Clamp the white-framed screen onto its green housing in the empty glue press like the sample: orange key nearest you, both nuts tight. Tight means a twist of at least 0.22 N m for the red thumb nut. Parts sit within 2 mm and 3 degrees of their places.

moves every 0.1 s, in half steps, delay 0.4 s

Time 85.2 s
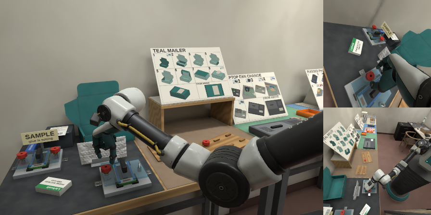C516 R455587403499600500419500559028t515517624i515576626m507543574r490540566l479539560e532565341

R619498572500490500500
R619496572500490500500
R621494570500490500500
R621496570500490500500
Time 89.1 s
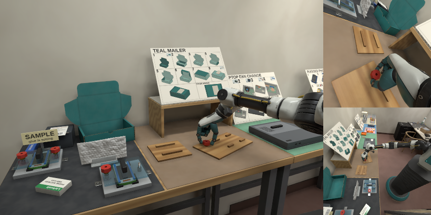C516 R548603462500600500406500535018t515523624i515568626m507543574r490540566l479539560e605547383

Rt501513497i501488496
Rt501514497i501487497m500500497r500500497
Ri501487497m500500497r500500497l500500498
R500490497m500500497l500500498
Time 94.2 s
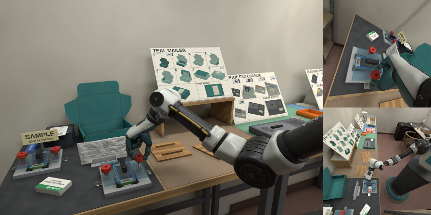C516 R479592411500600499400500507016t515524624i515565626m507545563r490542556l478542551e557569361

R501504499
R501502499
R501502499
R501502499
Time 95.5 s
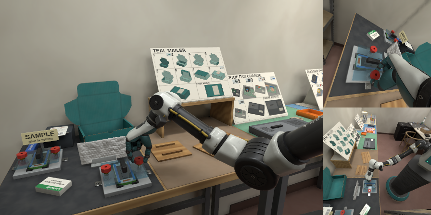C516 R479595411500600499400500507016t516524624i515565626m507545563r490542556l478542551e558570360

R503498497503604500500t500522494i503478492
R503498497501600501500t501517496i503484495
R503498497501568501500t501505499i501494499
Rt501498500i500501500
R500498497501506499500t502496500i500503500
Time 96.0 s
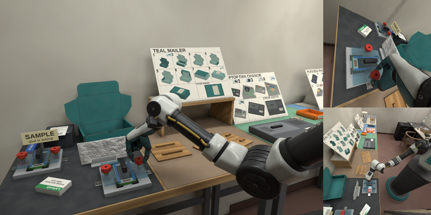C516 R479595412500600499407501537016t515524624i515565626m507545563r490543556l478542551e557573356

R500498497t501495500i500504500
hold
R501494496500500500500t499500500i500505500m500500502r500499501l500499501
Rt500502500i500503499m500499506r500500503
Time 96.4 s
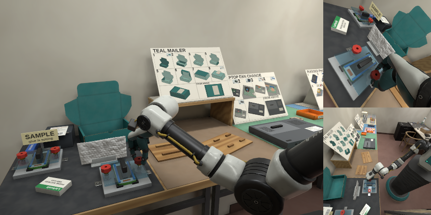C516 R479595412499600500428499569018t515523624i515567626m507545563r490543556l478542551e553576347

R501496493i500501499r500499504l500499504
R501496476t500502500m499500506r500497505l500499504
R505494460m499500506r500498506l501499506
R511494483
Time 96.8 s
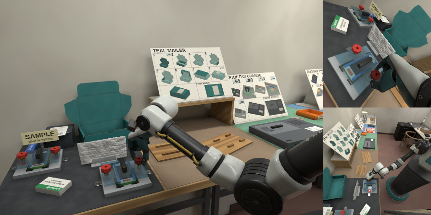C516 R479595411500600500428500570024t515520624i515572626m507545564r490542557l478541551e553576347

R523496516i500496500m500500502r500501503l501499504
R542496531501500499500i500493499m500500501l500500502
R553494528i500492499r500500501l500500501
R519494532i500490499
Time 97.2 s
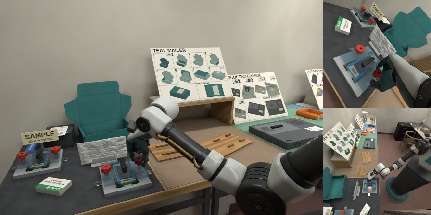C516 R479594407500600500428500570023t515522624i515577626m506544572r490540563l478539557e553578344

R474494539i501491499
R449496513i500499500
R454500476i500502500
R455498463
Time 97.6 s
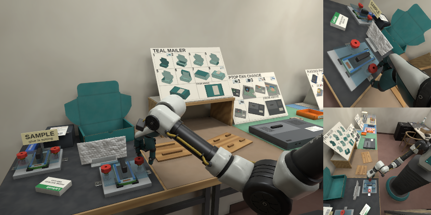C516 R486594412500600501428500569021t515522624i515573625m506544574r490540565l479539559e559578348

R454496470
R485496464t506505500i500501500
R527496460t506510499
R548498485
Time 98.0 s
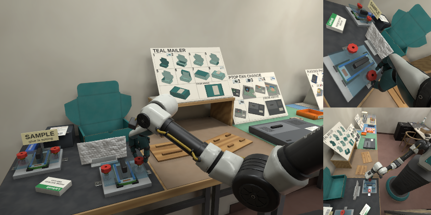C516 R479595414501600500428500569022t511520624i516570625m506544574r490540566l479539559e553575349

R544498520t500501500
R548498531i499498500
R553498525
R519496529t499499500i499493499
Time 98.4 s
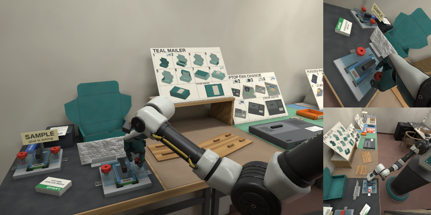C516 R478594407500600501428500569020t516523624i516571625m506544574r490540566l479539559e550576344

R473494537
R449494513i500499500
R455500474
R457500462
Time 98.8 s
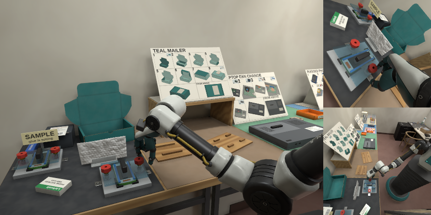C516 R486595413500600501428500569021t516523624i515573626m506544574r490540566l479539559e559578348

R454496467
R485496464t505504500
R526496458t506509500
R551498485t503506500
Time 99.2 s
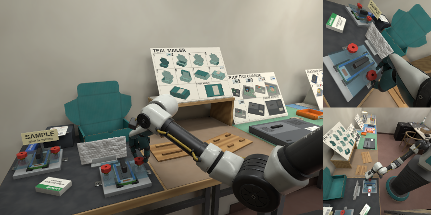C516 R479595414501600500428500569023t511520624i515571625m506544574r490540566l479539559e553575349

R546496519t500502500
R549498533t499499500
R553498528i499493499
R518498531i499491499
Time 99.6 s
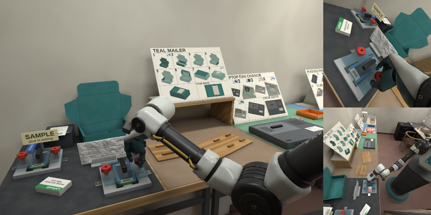C516 R478595407500600501428500569021t516522624i515572625m506544574r490540566l479539559e550577344

R471496536i500492499
R448494511i500499500
R453496474
R455498463i500502500
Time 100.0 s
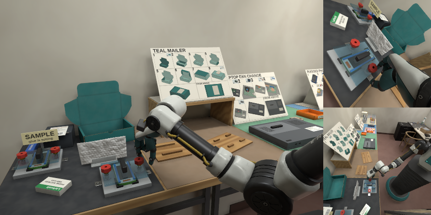C516 R487595413500600501428500569021t515522624i515573625m506544574r490540566l479539559e559578348

R454496470i500501500
R486498465t505505500
R527498457t505509499
R549498483
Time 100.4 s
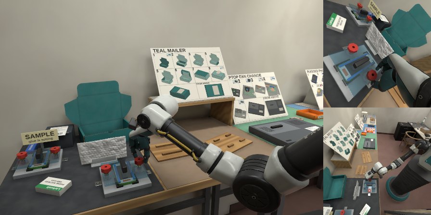C516 R479595414501600500428500569023t511520624i515570625m506544574r490540566l479539559e553575349

R543494519t500501500
R548494534
R552496527i499493499
R519496529i499492499
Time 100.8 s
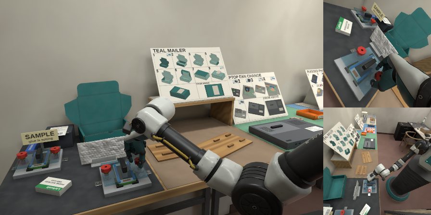C516 R478595407500600501428500569020t516523624i515572625m506544574r490540566l479539559e550577343

R473496535i500492499
R449496510i500498500
R454498473i500501500
R457498464
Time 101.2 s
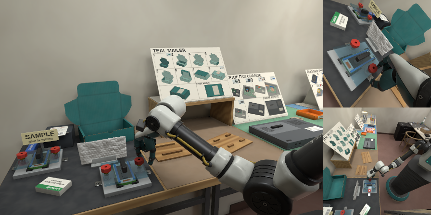C516 R486595412500600501428500569021t516523624i515574625m506544574r490540566l479539559e559578348

R455494471t503501500
R486496468t504504500
R527498460t504507499
R549500483t502505499
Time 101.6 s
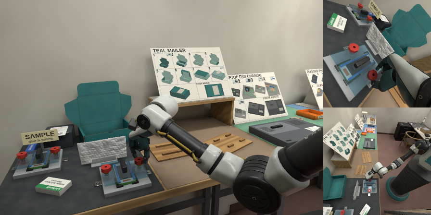C516 R479595413501600500428500569022t512520624i515571625m506544574r490540566l479539559e553575348

R544498517t500501500
R548498531i500497500
R552498527i499492500
R518498531t499499500i500490499
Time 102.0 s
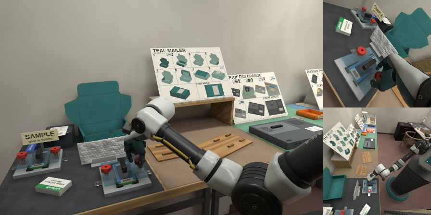C516 R478595407500600501428500569021t516523624i515572625m506544574r490540566l479539559e550577343

R473496537i500490499
R449494515i500498500
R456496477i500501500
R457498464i500502500
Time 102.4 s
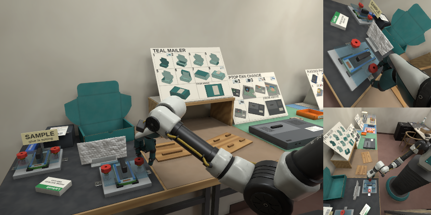C516 R486595412500600501428500569022t515523624i515574626m506544574r490540566l479539559e559579348

R455494471t503501500
R486496465t505504500i500501500
R529496458t506509500
R549498483
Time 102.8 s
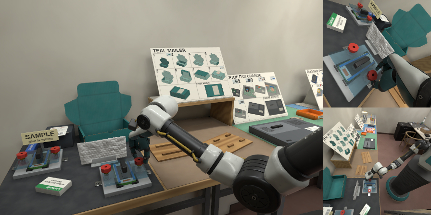C516 R479595414501600500428500569022t511520624i515570625m506544574r490540566l479539559e553575349

R544494520t500502500
R549496533t499499500
R559498523i499493499
R545496504i499491499
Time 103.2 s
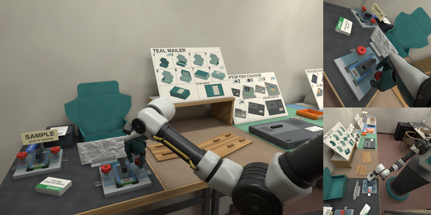C516 R478595407500600501428500569021t516522624i515572625m506544574r490540566l479539559e551577343

Ri500491499
Ri500498500
R497498497i500501500
hold
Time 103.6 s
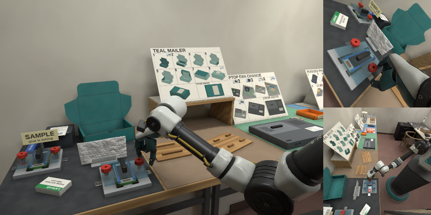C516 R487595412500600501428500569022t516522625i515574625m506544574r490540566l479539559e559579348

hold
hold
R501496499
R501496499
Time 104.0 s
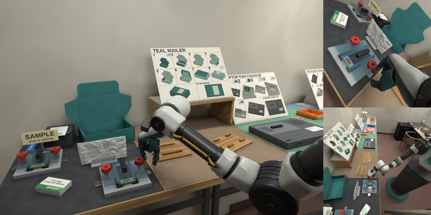C516 R488595411500600501428500569020t515522625i515570625m506544574r490540566l479539559e562579348

hold
hold
R475496520
R451494537
R445494514
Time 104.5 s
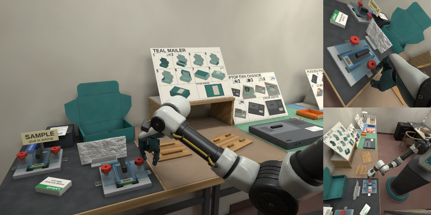C516 R488595412500600501428500569020t515522625i515571625m506544574r490540566l479539559e562579349

R457496476
R458498463
R454496470
R484496465t504504500
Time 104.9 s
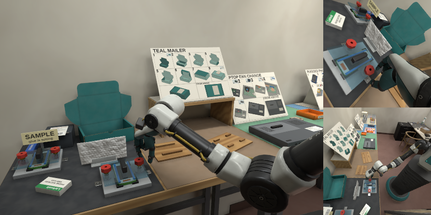C516 R483595416500600500428500570020t515522625i515571625m506544574r490540566l479539559e557576350

R526498458t505508499
R549498486
R546494521t500501500
R549494535
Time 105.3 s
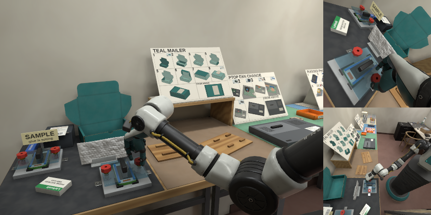C516 R475595411501600500428500569027t513516625i515571625m506544574r490540566l479539559e549575346

R553496528i499492499
R516494532t499499500i500492499
R471494539
R447494513i500499500
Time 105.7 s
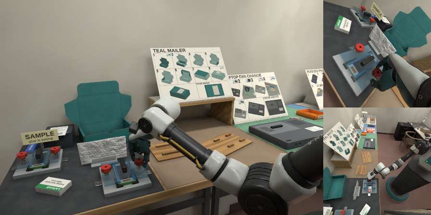C516 R481595410500600501428499569023t516523624i515578626m506544574r490540566l479539559e555578345

R453498474i500501500
R457498462
R457496467t503501500
R488498464t506505500
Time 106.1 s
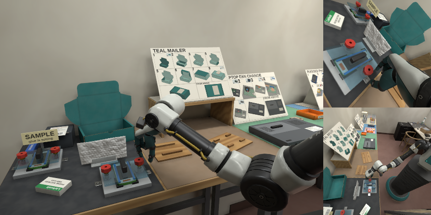C516 R483595417500600500428500569020t515522624i515570625m506544574r490540566l479539559e557576351

R527498457t507510500
R548500485t504508499
R544498517t501502500
R548498531t499499500
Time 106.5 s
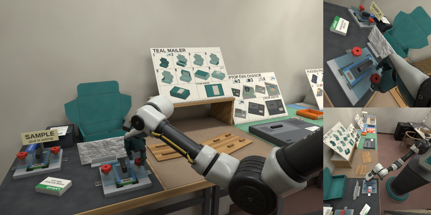C516 R475595411501600500428500569028t511515625i515571625m506544574r490540566l479539559e549575346

R553500525i499493499
R518498531i500492500
R471498536t499499500i500493500
R447494513i500499500
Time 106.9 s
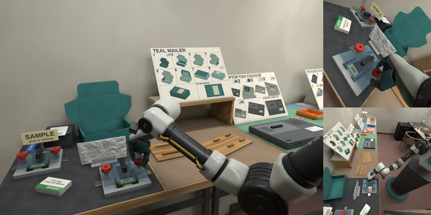C516 R481595410500600501428499569022t517524624i515577626m506544574r490540566l479539559e555578345

R453498477
R454496464
R454494470i500501500
R485496464t506505500
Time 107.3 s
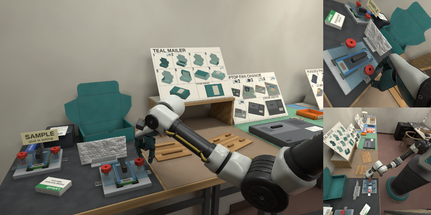C516 R483595417500600500428500569020t515522624i515570625m506544574r490540566l479539559e557576350

R527498457t506510499
R550498482t504508499
R547496517t500502500
R550494531t499499501
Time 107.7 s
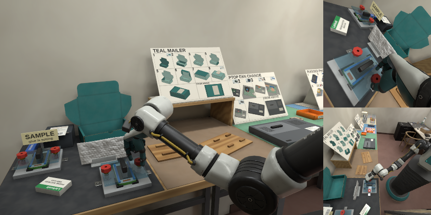C516 R475595411501600500428500569028t512514625i515571625m506544574r490540566l479539559e549575346

R553496525t498498500i499492499
R518494528t499499500i499491499
R473494535i500491499
R449492513i500498500
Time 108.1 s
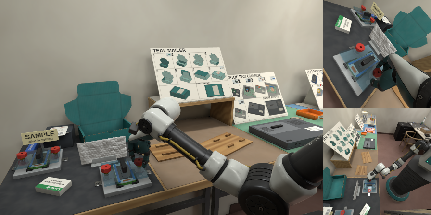C516 R481596410500600501428499569022t516524624i516578626m506544574r490540566l479539559e555578345

R456498477i500501500
R457498464
R454498470
R484498465t505504500
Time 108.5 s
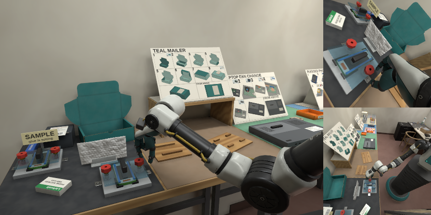C516 R483595416500600500428500569019t515522624i515569625m506544574r490540566l479539559e557577350

R526498458
R548498485t504506499
R544496520t500501500
R549496533i500498500
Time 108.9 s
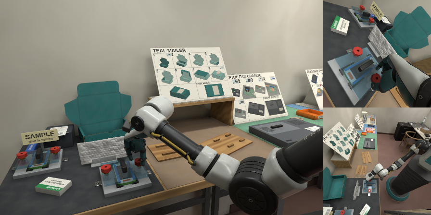C516 R475595411501600500428500569028t510515625i515571625m506544574r490540566l479539559e549575346

R557498530
R528498537i498492499
R478498537i500490499
R449494513i500497500
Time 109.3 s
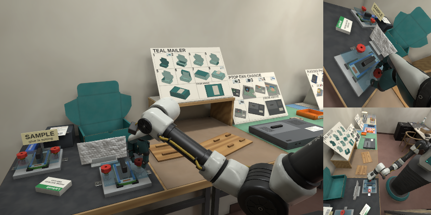C516 R480595409499600500427499569022t516523624i517576626m506544574r490540566l479539559e554578344

R451498476i499500500
R451498465i500501500
R454496473
R486496465
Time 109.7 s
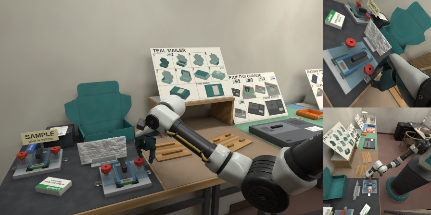C516 R483596417500600500428500569020t515522625i515570625m506544574r490540566l479539559e558577350

R524496454t513509500
R543496478t513511499
R543494519t502503500
R549496533t498499500
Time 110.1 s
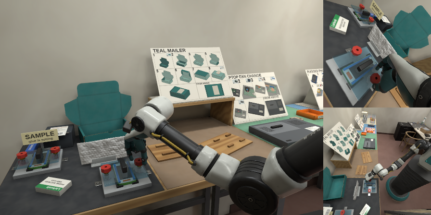C516 R476596412501600501428500569029t503514624i515571625m506544574r490540566l479539559e549575346

R556498525t497494501i498500500
R526498511i498497499
R482496499
R457492495t500498500
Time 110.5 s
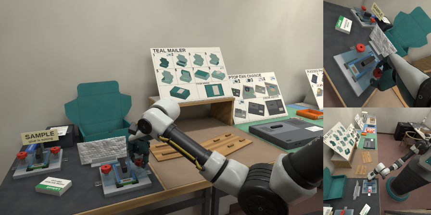C516 R480595409500600501428499569021t517524624i517577626m506544574r490540566l479539559e554578345

R466496495
Ri501500500
hold
R501496499
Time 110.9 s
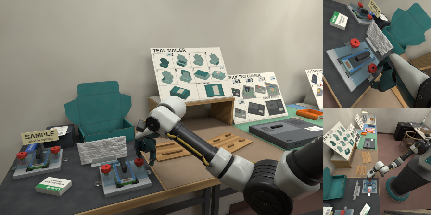C516 R484595412500600500428500569026t515519625i514575625m506544574r490540566l479539559e558578348

hold
hold
hold
hold
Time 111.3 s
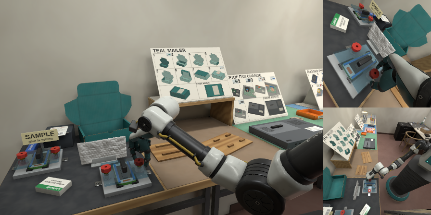C516 R480596412501600500428500570027t515518625i515575625m506544574r490540566l479539559e554577347

hold
R500496497
R498496496499496501500
R497496494499468501500
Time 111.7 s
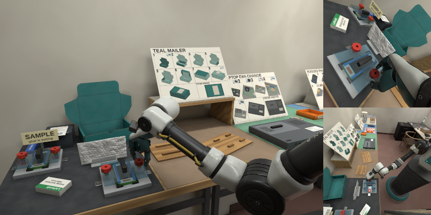C516 R480596412500600501428500569027t515518625i515575625m506544574r490540566l479539559e554577347

R498496496500438500500
R501496499500420500500
R501496499500420500500
R501496499500446503500
R500496497500474503500
